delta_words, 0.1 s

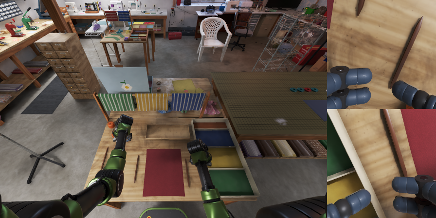R 227 867 298, -6 100 5, -97 -7 25, 21, tips 0 -20 130, 12 19 131, -12 19 131. L -285 867 465, 7 100 5, -97 8 -24, 20, tips 0 19 129, 12 -18 130, -12 -18 130. Base. Head 0 48. Camera 1020, 0 74 67, 100 0 0

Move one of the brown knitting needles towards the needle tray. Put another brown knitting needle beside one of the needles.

R left 36 up 3 near 9 tipnear 2 ccw 11 tipright 3t500500500i500500500m500500500 L left 37 up 4 away 2 tipnear 2 cw 10 tipleft 3 open 1t500501500i500500500m500500500 B500500500 E499500
